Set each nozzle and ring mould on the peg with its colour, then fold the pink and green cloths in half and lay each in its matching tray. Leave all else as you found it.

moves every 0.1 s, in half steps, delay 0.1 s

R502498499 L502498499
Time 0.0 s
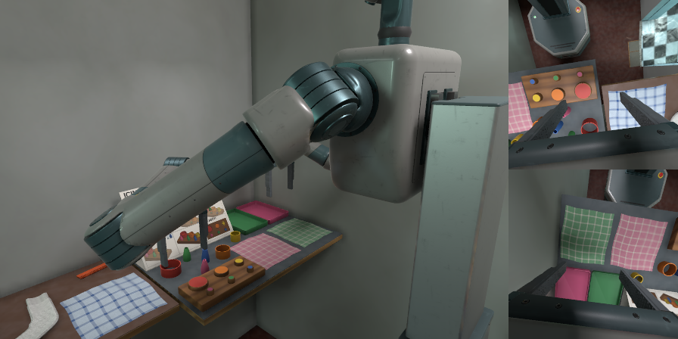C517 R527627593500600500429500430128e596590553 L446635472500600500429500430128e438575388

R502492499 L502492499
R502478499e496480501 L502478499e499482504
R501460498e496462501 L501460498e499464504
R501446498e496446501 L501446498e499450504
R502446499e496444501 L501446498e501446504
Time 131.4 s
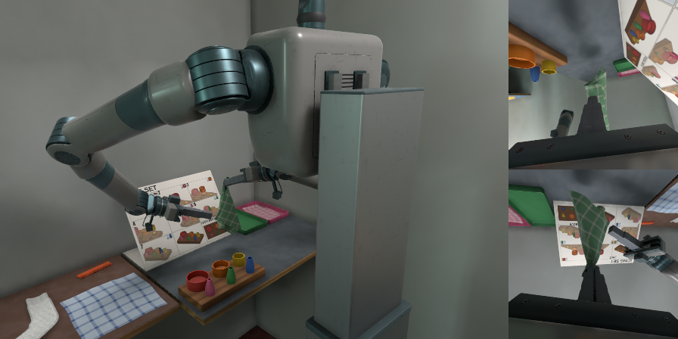C517 R473599541423535554438480424002e602603528 L458628534585536539458500591000e389542450

hold
hold
hold
hold
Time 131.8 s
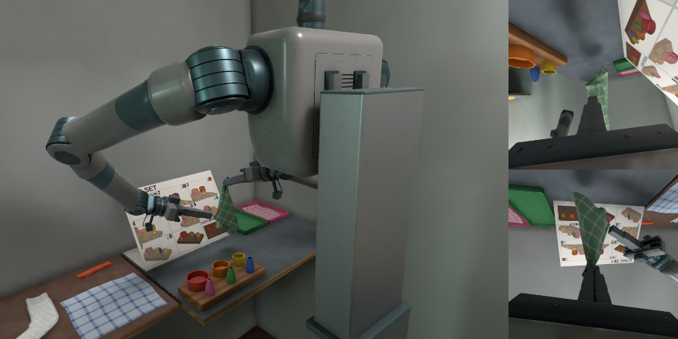C517 R473599541423535554438480424002e602603528 L458628534585536540458500591000e389542450

hold
hold
hold
hold
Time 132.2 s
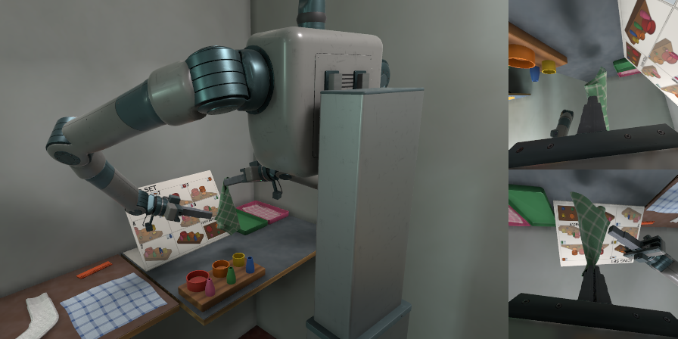C517 R473599541423535554438480424002e602603528 L458628534585536540458500591000e389542450

hold
hold
hold
hold
hold
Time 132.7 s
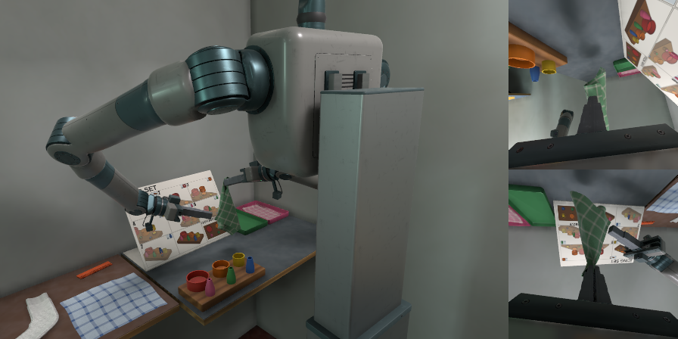C517 R473599541423535554438480424002e602603528 L458628534585536540458500591000e389542450

hold
hold
hold
hold
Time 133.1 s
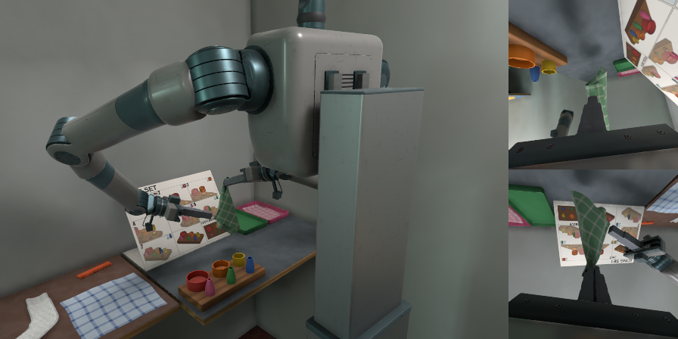C517 R473599541423535554438480424002e602603528 L458628534585536540458500591000e389542450

hold
hold
L502498499500500500528
hold
hold
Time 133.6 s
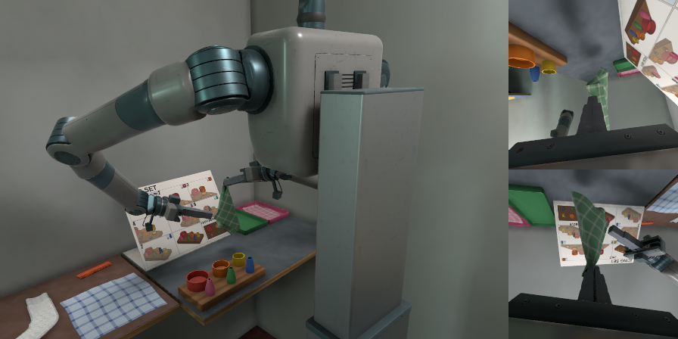C517 R473599541423535554438480424002e602603528 L458628534585536540458500591012e389542450

hold
L504500499
L514504502
L523510506
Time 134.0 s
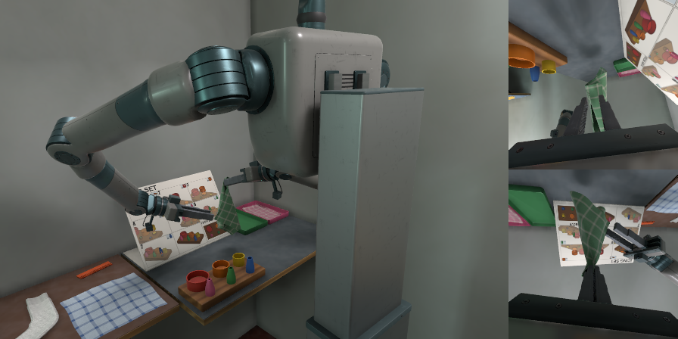C517 R473599541423535554438480424002e602603528 L459628534585536539458500591028e389542450

L531512508
L531514508
L526510505
L518506503
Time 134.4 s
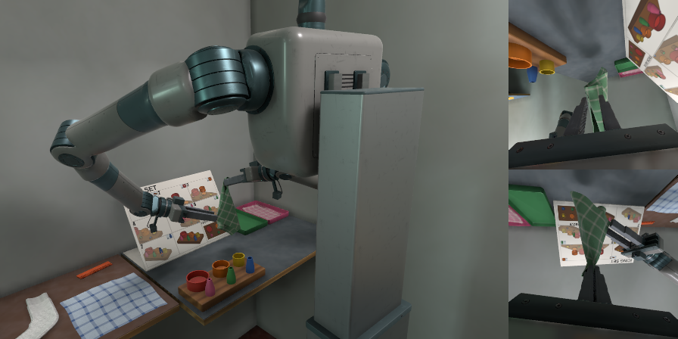C517 R473599541423535554438480424002e602603528 L462630535585536539458500591028e390544452

L510502501
hold
hold
hold
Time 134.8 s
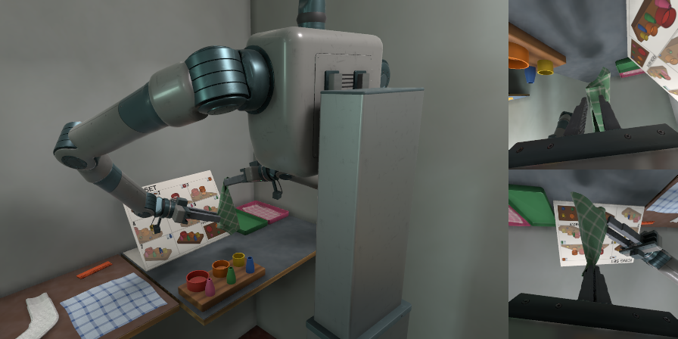C517 R473599541423535554438480424002e602603528 L464631536585536539458500591028e391545453

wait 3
L503498495
L504498493500500500494
L505498491
L506500491500500500494
L506500491
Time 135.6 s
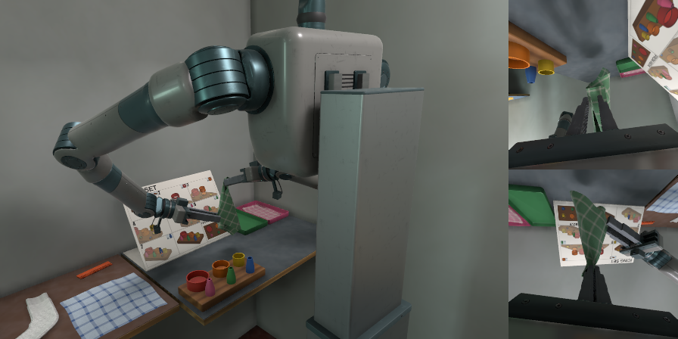C517 R473599541423535554438480424002e602603528 L465631535585536539458500591016e391545452

L506500493500500500494
L506498493
hold
hold
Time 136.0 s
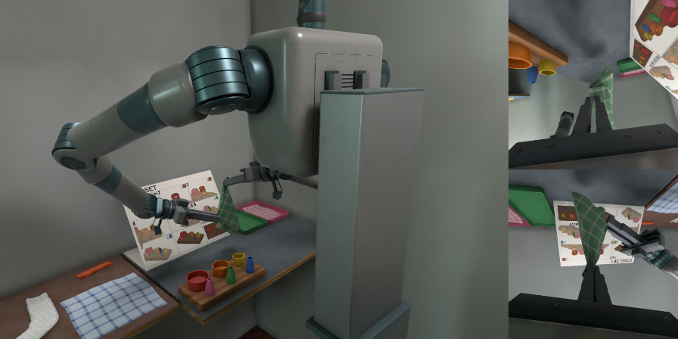C517 R473599541423535554438480424002e602603528 L466631534585536540458500591010e391545451

hold
hold
L501498498499500502503
L501498498499500502503
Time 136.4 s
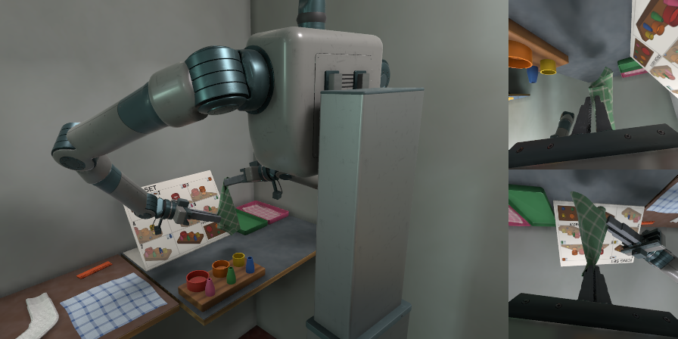C517 R473599541423535554438480424002e602603528 L466631534585536539458500591010e391545451

L502498499500500500495
hold
hold
L501498498500500500497
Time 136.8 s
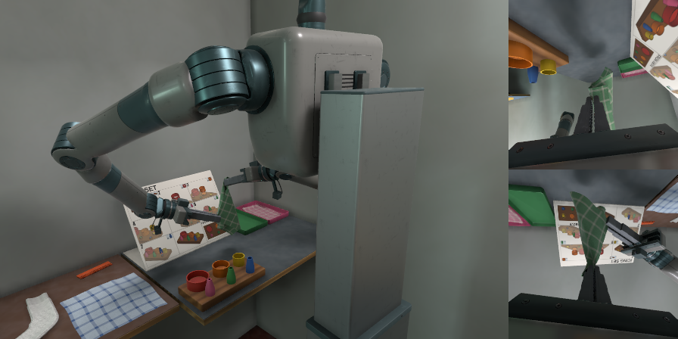C517 R473599541423535554438480424002e602603528 L466631534585536539458500591006e390545451

hold
hold
hold
hold
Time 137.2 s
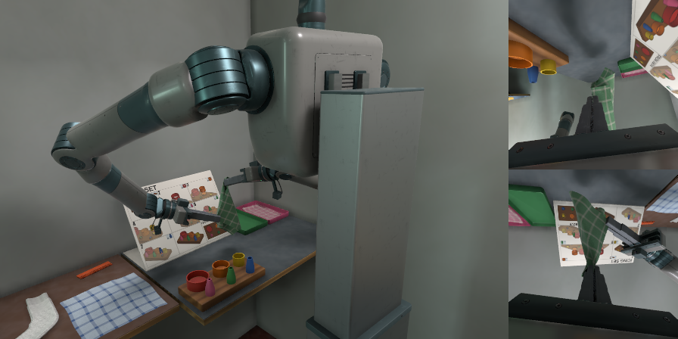C517 R473599541423535554438480424002e602603528 L466631534585536539458500591002e390545451

hold
hold
hold
hold
R509500506491504504500 L504496501500496508500
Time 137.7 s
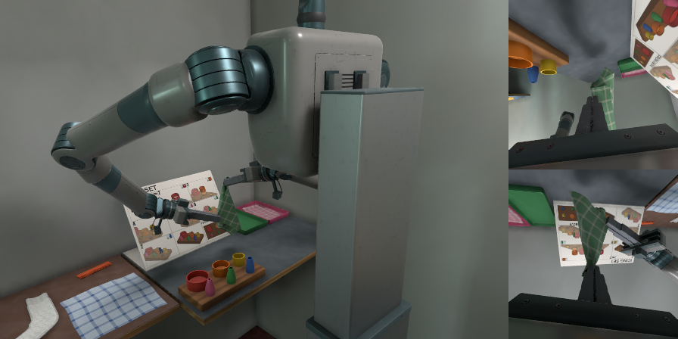C517 R473599541423535554438480424002e602603528 L466631534585536539458500591002e390545451

R517502515482510505500 L505494503498492514500
R526504526473516507500 L506490508498486524500
R532506534466522510500 L508488508498482531500
R535506539462526510500 L508486510497480534500
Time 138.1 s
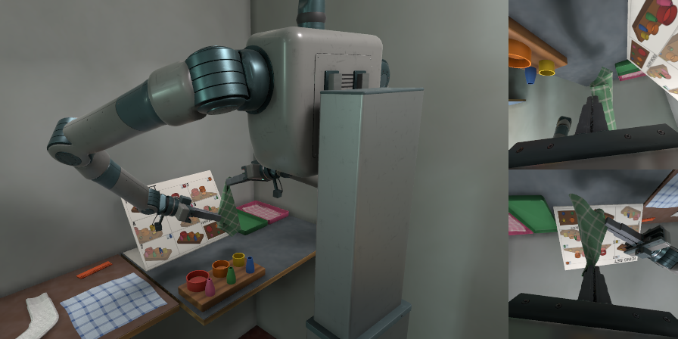C517 R476599545426539554434469432002e603603527 L466630535578545544452496588002e388540450

R537508539458526511500e509498496 L508484510497480534500
R537508539458528511500e508496500 L509482513497480534500
R537510539458528511500e508496502 L509482513496478536500
R535512539458528511500 L511482513496478536500
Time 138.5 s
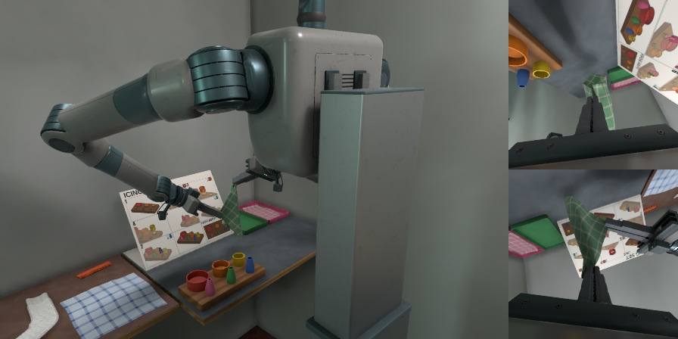C517 R481601551431547555428453449002e605603526 L467628537564558550445489583002e387534451

R535512539458528511500 L509482513496478536500
R536512537458528511500 L509480513496478536500
R534512536458528511500 L511480513496478536500
R534512534458528511500 L510480515496478536500
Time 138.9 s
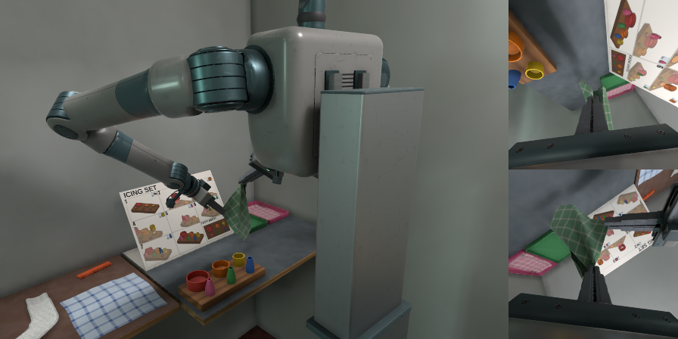C517 R487603558436556552426437477002e607602525 L469625540542571557438477575002e388525460

R532512534458526511500 L512480516496478536500
R532514534458526511500 L512478516496478536500
R530514533458526511500 L512476516496478536500
R530516533456528511500e502496509 L514476516496478536500
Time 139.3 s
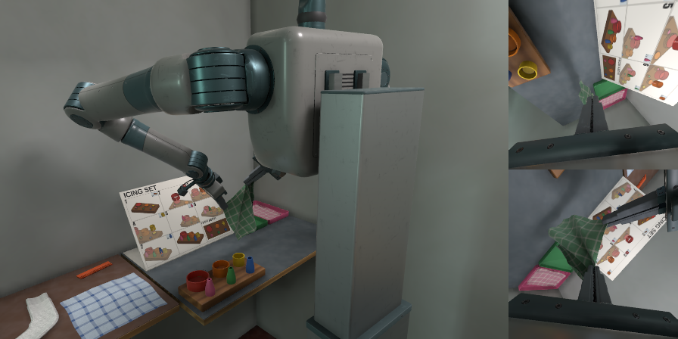C517 R492606564439564547429430503002e608602525 L471622543521578559435466568002e395520472

R530516533456528509500 L514476516496478536500
R528516533458528509500 L514476518496478538500
R529518531458528511500 L516474519496478538500
R527520530458528511500 L516472519496478536500
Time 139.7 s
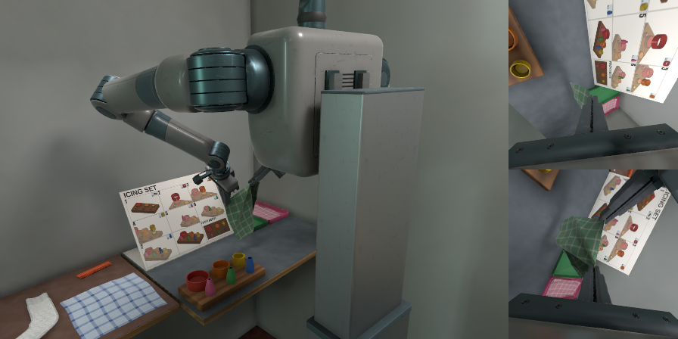C517 R496608569442571540434430528002e608602526 L473619545501581558435456562002e404517483

R528518528458526511500 L516472519498478537500
R524516525462524510500 L515474514497480532500
R519514522469520508500 L513478512498484529500
R514510516476516506500 L510482509498488522500
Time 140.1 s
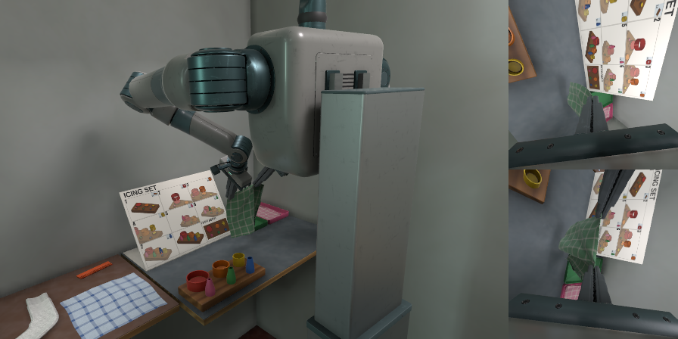C517 R500612573443575532444436552002e608602525 L475615549478580556438445555002e418515497

R509506511484512504500 L507486506498492516500
hold
R502500501496504501500
hold
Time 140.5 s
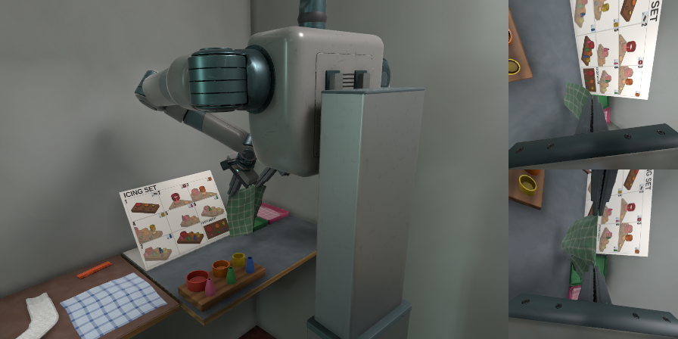C517 R502613576443577528449440561002e608602525 L476613550469579554440440553002e427514503

hold
hold
hold
hold
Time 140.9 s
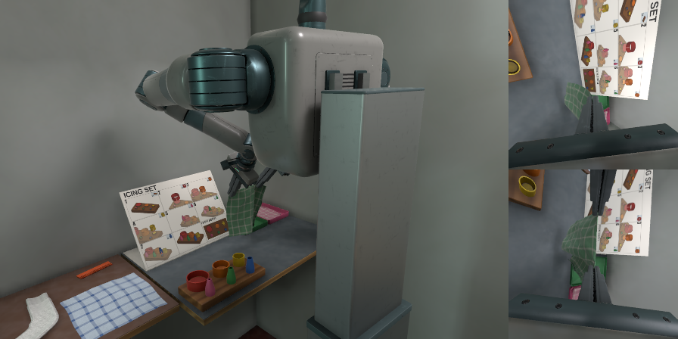C517 R502613576443577528449440562002e608602525 L476613550469579554440440553002e427514503

L499498496
L497498495
R501498496 L497498495502498501500
hold
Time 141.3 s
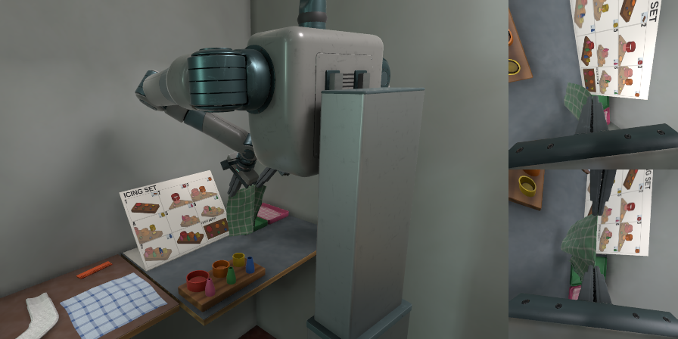C517 R502613576443577528449440562002e608602525 L476613550469578554440440553002e427514503

hold
L499498496500500500500
hold
hold
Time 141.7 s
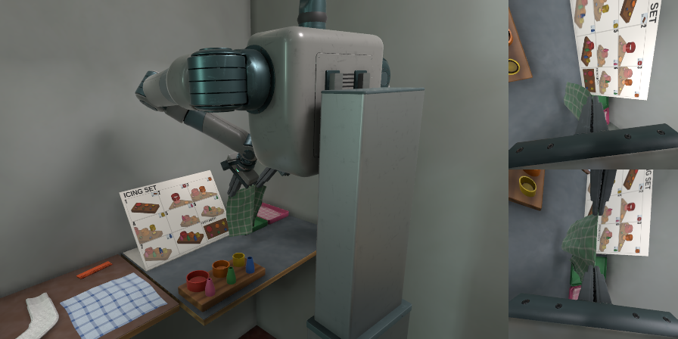C517 R502613575443577528449440562002e608602525 L476613550469578554440440553002e427514503

hold
hold
hold
hold
hold
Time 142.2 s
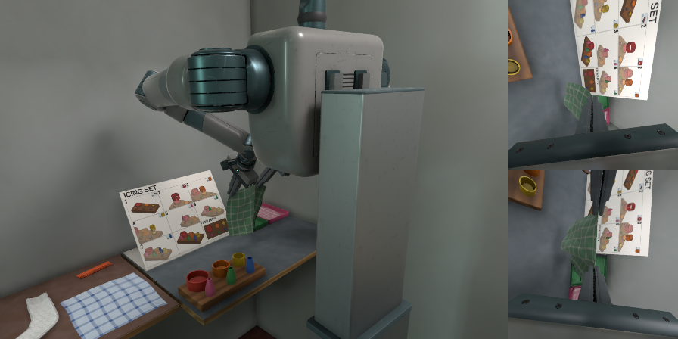C517 R502613575443577528449440562002e608602525 L476613550469578554440440553002e427514503

hold
hold
R502502501505502495500 L501504498502500499500
R504508501511506489500 L502508499505502495500
R503514503517508482500 L504514501510504492500e486518490
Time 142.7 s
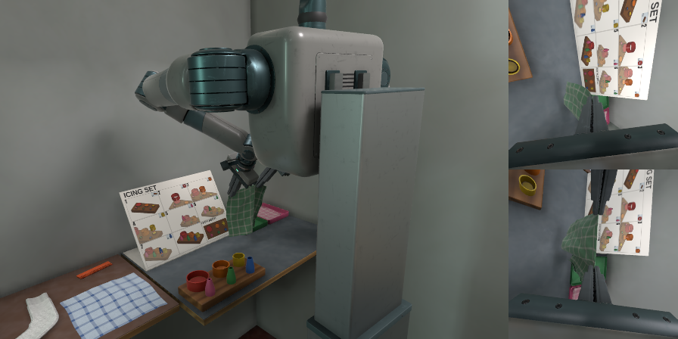C517 R502614576444577529449440561002e608602525 L476613550469578554440440553002e427514503

R505518503523512477500 L505518503513506489500e479526484
R505520503526514474500 L507522504514506487500e476532481
R507520504528514472500 L507522504514506485500e475534479
R507516504526512474500 L509520505514506487500e473540476
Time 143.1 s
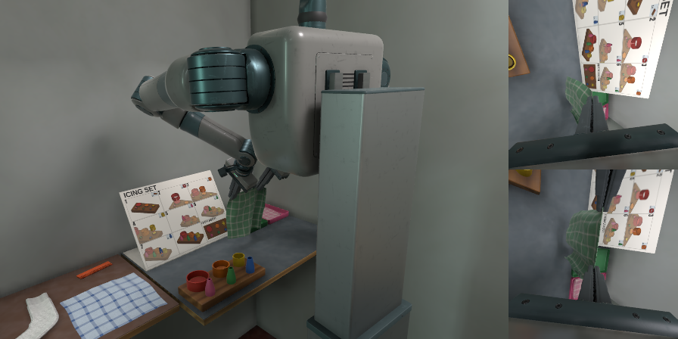C517 R503617577455579542445439557002e604604523 L477617551475576560438440550002e425518501

R508514502522512479500 L508516502513506489500e472542474
R506510502517508484500 L506510502e472546472
R504506501511506489500 L504508499508504494500e474542472
Le480526480
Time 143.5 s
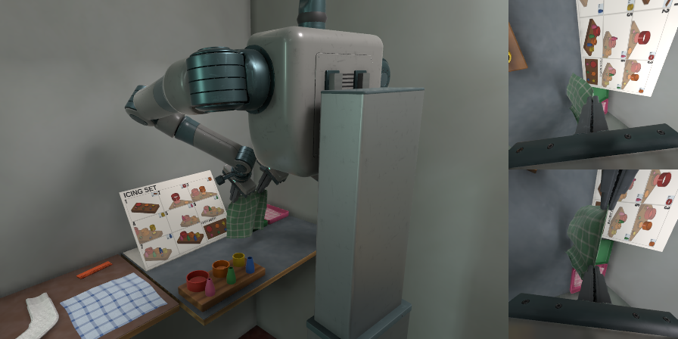C517 R504620577468578554441439553002e599606522 L479620552482573565436441549002e420526497

hold
R501500498
hold
hold
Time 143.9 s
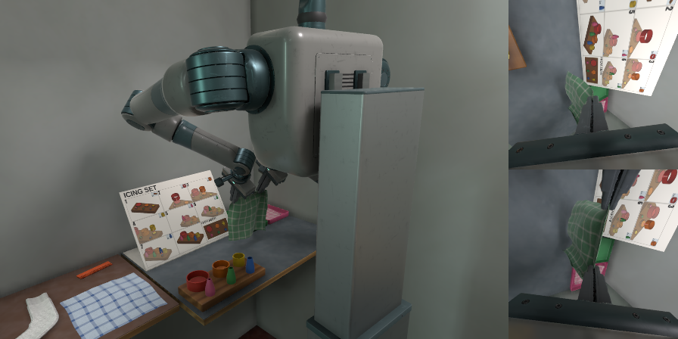C517 R504620578469578555440439553002e598606522 L479620552483573566435441548002e419527495

hold
L499498498
hold
hold
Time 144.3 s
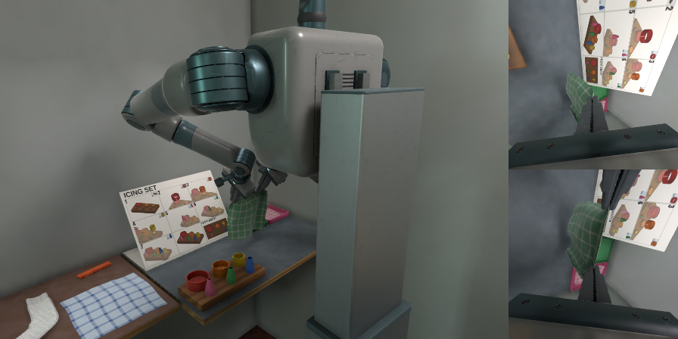C517 R504620578469578555440439553002e598606522 L479620552483573566435441548002e419527495

hold
hold
hold
hold
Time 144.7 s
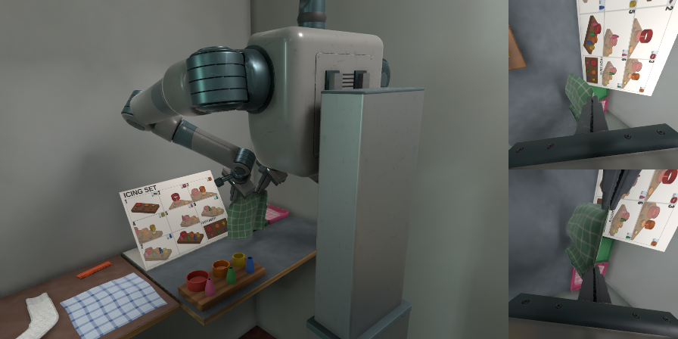C517 R504620578469578555440439553002e598606522 L479620553483573566435441548002e419527495

hold
hold
hold
R515508512 L514506510
R529518524e537488510 L529518522
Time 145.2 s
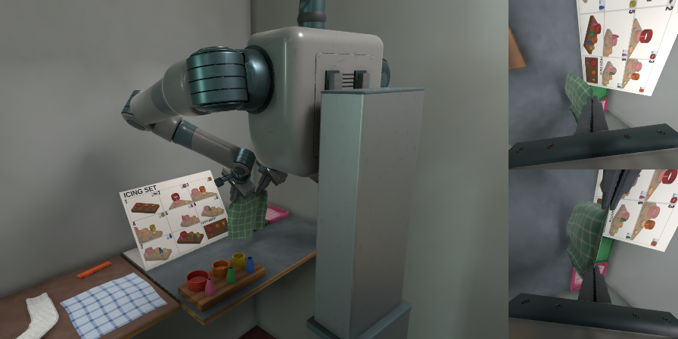C517 R504620578469578555440439553002e598606522 L479620553483573566435441548002e419527495

R539534525501500498500e551486503 L539534523
R544548512499500498500e552488491 L542546511498500499500
R547558486497502495500e555496471 L547558486497500497500
R552564462495502495500 L552564462495502495500
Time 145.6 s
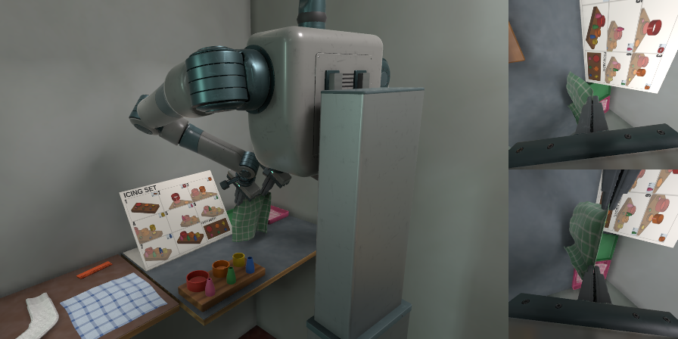C517 R510626581470578554440440553002e607604520 L485626556483573566435441549002e425534498

R552566446494502492500 L552566446494502492500
R552566439494502492500 L550566439494502492500e516578479
R548566438492502492500 L548566436492502492500e509586467
R546564438490502491500 L546566436490502491500e507582465
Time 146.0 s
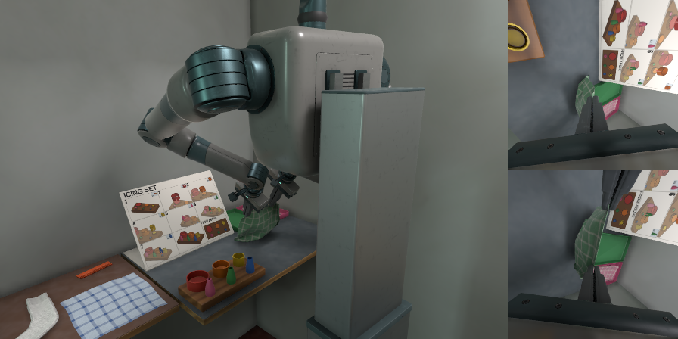C517 R517635575472581552439443555002e613604514 L492635550486576564434445551002e428542497

R544564437490500491500 L544564435490502491500e510570470
R544564437491500489500 L544564435490502491500e514564473
R544564437488500491500 L544562435490502491500e510574461
R543562439488502491500 L544562435488502492500e511578458
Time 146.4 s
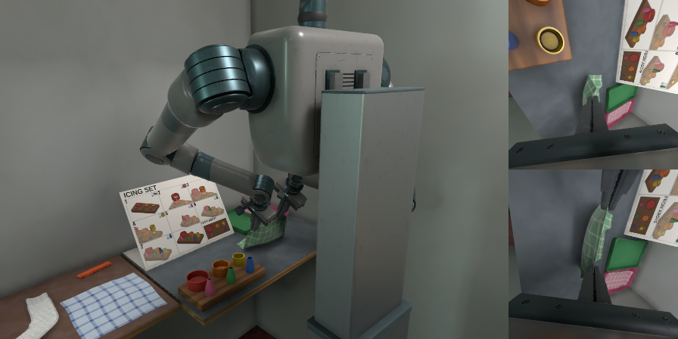C517 R525647564477585547436450558002e621603505 L500647539491580559432452555002e431558491

R543562439486502492500 L545562433486502492500e517570461
R543562439486500492500 L545562433485502494500e524558473
R543560439485500496500 L547560434485502496500e532548482
R541558439484498498500 L547556434484500498500
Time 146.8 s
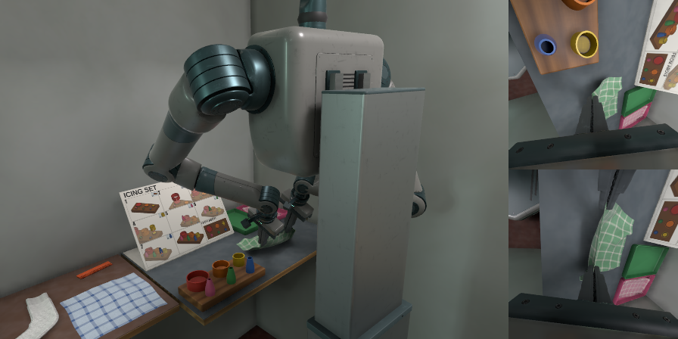C517 R531656555481589542434457562002e625603500 L506656530494584554431458559002e433566486

R538548444485498500500 L544548437486500498500e532550475
R533540449487498501500 L536540443487498501500e526554466
R526528459490500499500 L528528456490500499500e519546468
R519518470492500500500 L519518468492500500500
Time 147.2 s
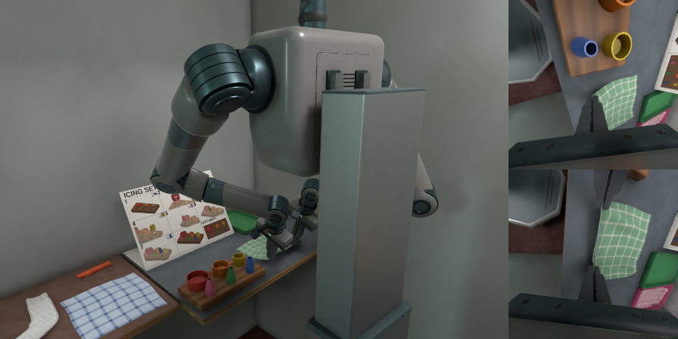C517 R538666546481592533433463565002e632599495 L514666519495589546430464562002e439576481

R511510482 L509510482
hold
L502500494
hold
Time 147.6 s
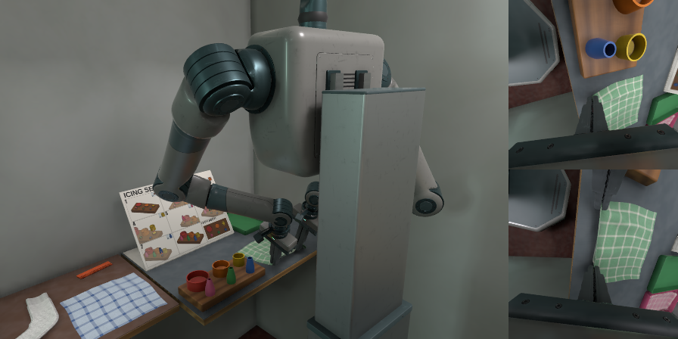C517 R540668543481593531433465566002e633599494 L516668516495590544431465563002e440578480

hold
hold
R503498495 L504498493
R509498490500500500526 L507498489500500500526
R512496487 L512496487
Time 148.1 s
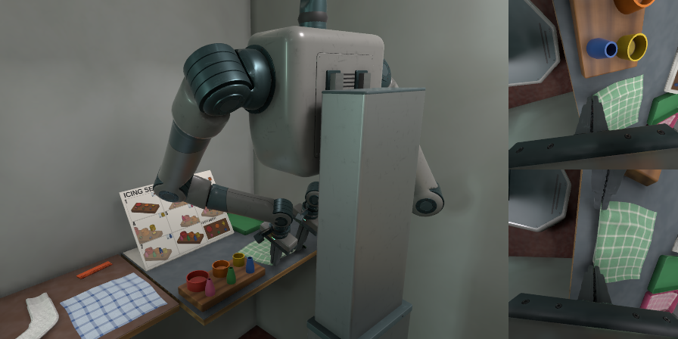C517 R540668543481593531433465566014e633599494 L516667516495590544430465563010e440579480

R512490485500498500500e516490500 L512492485
R510464484499494498500e516488517 L512470487
R504440486497486495540e513486537 L508448488
R488436491494476490540 L493428488495500497500
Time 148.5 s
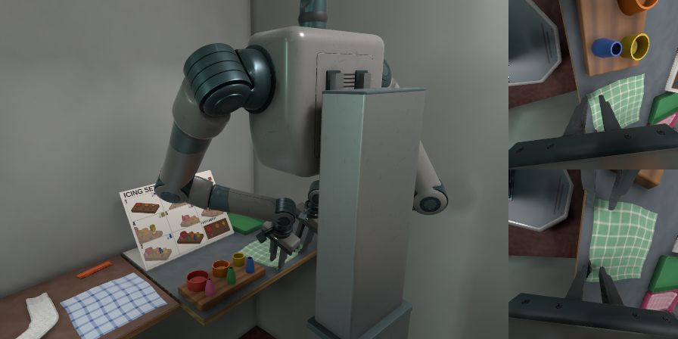C517 R542665541481593530432465565043e635597494 L518665514495590544430465563028e441579480

R474448497491468487540 L476420483488502492500
R458472503488462484532 L451426481478502488500e417432507
R448488507486458482500 L434434476472504482500e395418497
R444500510486456482500 L422440473466504478500e384408485
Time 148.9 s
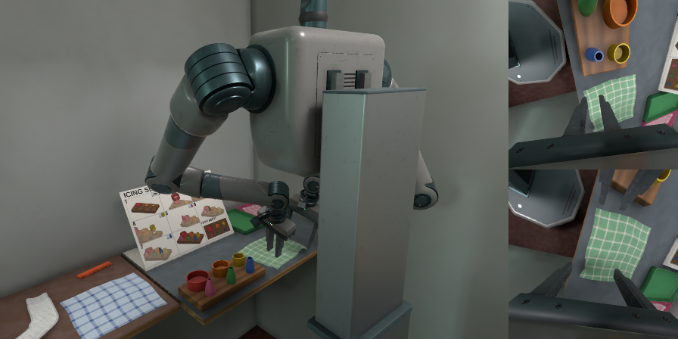C517 R537657541483596521418475551100e630598508 L512652511500594535430476567028e430569481

R441504511486454482500 L420444472465504478500e384404477
R439506510488454482500 L432450475470502481500e403416476
R439506510488456482500 L449458482478502484500e427430480
R441508513486456482500 L468472487484502490500e454454486
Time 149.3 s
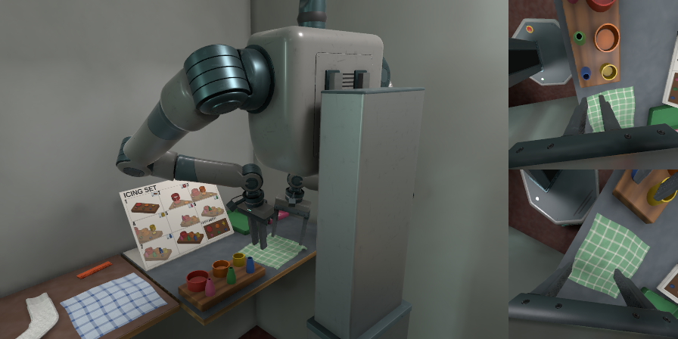C517 R527659543489599511405487530100e617600521 L501644508511598518429495570028e414556478

R441506513486456482500 L481484493e473472493
R447504513488460484500
R454502510489466487500 L497496497498500499500
R467502506492476492500
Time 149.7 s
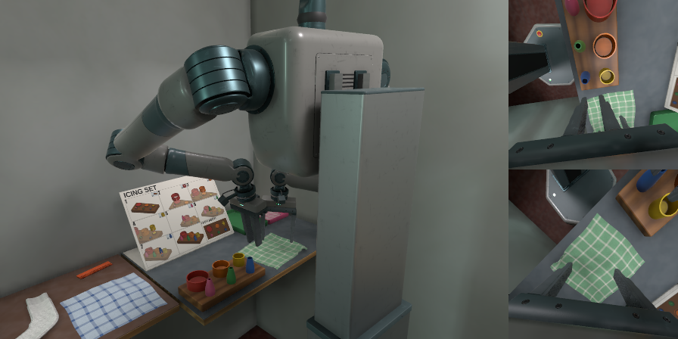C517 R518660545497600502400497508100e604601531 L498643507514598514430500571028e411553477

L499498496
R492500498499494498500
hold
hold
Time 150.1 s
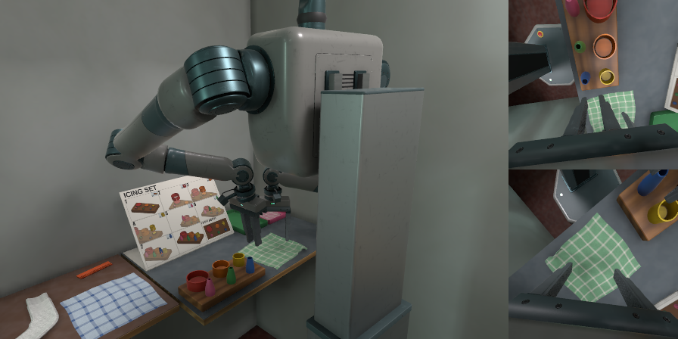C517 R516660546500600500400500502100e600601533 L498642507514598514430500571028e411552477

hold
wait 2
R502524499
R502548499
R502562499
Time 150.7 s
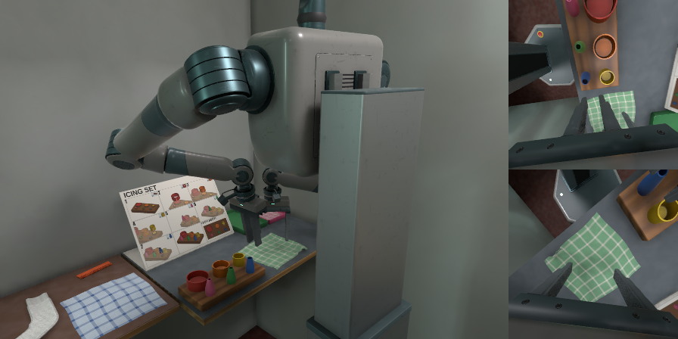C517 R516661546500600500400500502100e600601533 L498642507514598514429500571028e410552477

R500556500
R500540500
R500524500502502501500
R499512502502510501500
